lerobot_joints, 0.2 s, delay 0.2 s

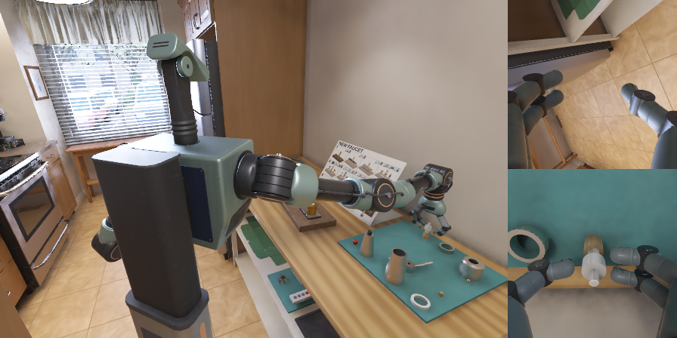R joints 56 44 30 22 -86 -85, 546 -682 907, 9 -9 -99, 68 74 0, 33, tips 0 -25 130, 12 24 130, -12 25 131. L joints -22 18 120 0 -54 21, 458 326 800, 69 13 -72, -71 -8 -70, 60, tips 0 39 145, 12 -38 147, -12 -38 146. Torso joints 708. Base. Camera -434 -426 1498, 84 40 -37, 42 -91 -5
{"right_j1.pos": 55.6, "right_j2.pos": 43.9, "right_j3.pos": 29.7, "right_j4.pos": 22.2, "right_j5.pos": -85.8, "right_j6.pos": -84.5, "right_grip.pos": 26, "right_thumb_x.pos": 0.0, "right_thumb_y.pos": -25.5, "right_thumb_z.pos": 129.9, "right_index_x.pos": 11.5, "right_index_y.pos": 24.3, "right_index_z.pos": 130.4, "right_middle_x.pos": -11.5, "right_middle_y.pos": 24.8, "right_middle_z.pos": 131.0, "left_j1.pos": -22.5, "left_j2.pos": 18.4, "left_j3.pos": 119.6, "left_j4.pos": 0.4, "left_j5.pos": -54.3, "left_j6.pos": 21.3, "left_grip.pos": 48, "left_thumb_x.pos": 0.0, "left_thumb_y.pos": 39.1, "left_thumb_z.pos": 145.3, "left_index_x.pos": 11.5, "left_index_y.pos": -38.0, "left_index_z.pos": 146.8, "left_middle_x.pos": -11.5, "left_middle_y.pos": -38.4, "left_middle_z.pos": 146.4, "t1.pos": 708.1, "forward.pos": 0.0, "left.pos": 0.0, "turn_left.pos": 0.0}

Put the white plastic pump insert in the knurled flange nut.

{"right_j1.pos": 55.6, "right_j2.pos": 43.9, "right_j3.pos": 29.7, "right_j4.pos": 22.2, "right_j5.pos": -85.8, "right_j6.pos": -84.5, "right_grip.pos": 15, "right_thumb_x.pos": 0.0, "right_thumb_y.pos": -20.0, "right_thumb_z.pos": 129.4, "right_index_x.pos": 11.5, "right_index_y.pos": 15.7, "right_index_z.pos": 130.4, "right_middle_x.pos": -11.5, "right_middle_y.pos": 15.6, "right_middle_z.pos": 130.4, "left_j1.pos": -22.5, "left_j2.pos": 18.3, "left_j3.pos": 119.6, "left_j4.pos": 0.4, "left_j5.pos": -54.3, "left_j6.pos": 21.3, "left_grip.pos": 48, "left_thumb_x.pos": 0.0, "left_thumb_y.pos": 39.4, "left_thumb_z.pos": 145.3, "left_index_x.pos": 11.5, "left_index_y.pos": -38.3, "left_index_z.pos": 146.7, "left_middle_x.pos": -11.5, "left_middle_y.pos": -38.3, "left_middle_z.pos": 146.4, "t1.pos": 708.1, "forward.pos": 0.0, "left.pos": 0.0, "turn_left.pos": 0.0}
